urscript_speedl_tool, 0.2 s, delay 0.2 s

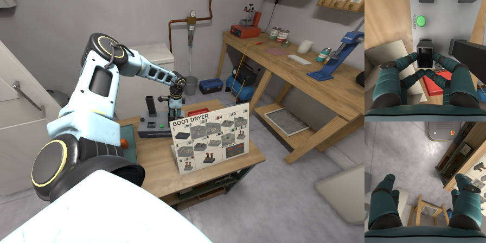R 413 292 -10, 0 100 0, -74 0 67, 112, tips 19 -66 131, 19 66 131, -19 66 131, -19 -66 131. L -43 543 532, -8 100 -2, -4 2 100, 23, tips 19 19 130, 19 -20 131, -19 -7 127, -19 7 127. Base. Head 42 48. Camera 706, 0 75 67, 100 0 0

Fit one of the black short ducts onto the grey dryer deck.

speedl(in_tool([0.000, 0.000, 0.000, 0.00, 0.00, 0.00]), a=5) # right
rq_move(0) # right
set_thumb([0.000, 0.000, 0.000]) # right
set_index([0.000, 0.000, 0.000]) # right
set_middle([0.000, 0.000, 0.000]) # right
set_ring([0.000, 0.000, 0.000]) # right
speedl(in_tool([-0.004, -0.001, 0.015, 0.00, 0.00, 0.00]), a=5) # left
rq_move(238) # left
set_thumb([0.000, 0.000, 0.000]) # left
set_index([0.000, 0.000, 0.000]) # left
set_middle([0.000, 0.000, 0.000]) # left
set_ring([0.000, 0.000, 0.000]) # left
set_base([0.000, 0.000, 0.00])
set_head([0.00, 0.00])
